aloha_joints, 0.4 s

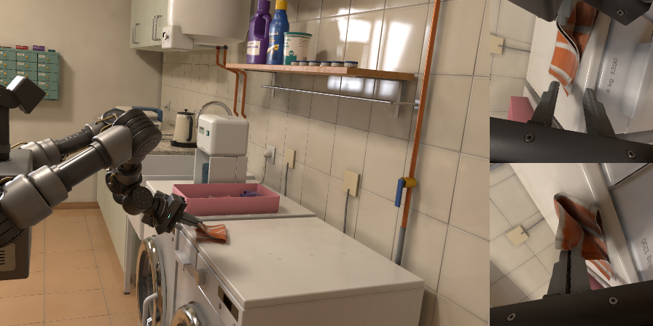R joints 124 -10 -125 112 -74 -43 140, 613 -13 904, 92 5 -38, -38 25 -89, 2. L joints 115 21 -121 128 -45 -60 -98, 590 83 878, 87 -31 -39, -41 2 -91, 33. Torso joints 527. Base. Camera 168 -1402 1375, 38 91 -18, 92 -38 8
[2.008, 0.360, -2.120, 2.233, -0.794, -1.054, -1.704, 0.30, 2.166, -0.177, -2.187, 1.958, -1.289, -0.748, 2.451, 0.02, 0.527, 0.000, 0.000, 0.000]

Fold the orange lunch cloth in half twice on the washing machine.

[2.008, 0.360, -2.119, 2.233, -0.794, -1.055, -1.704, 0.30, 2.151, -0.244, -2.218, 1.951, -1.366, -0.745, 2.531, 0.00, 0.527, 0.000, 0.000, 0.000]
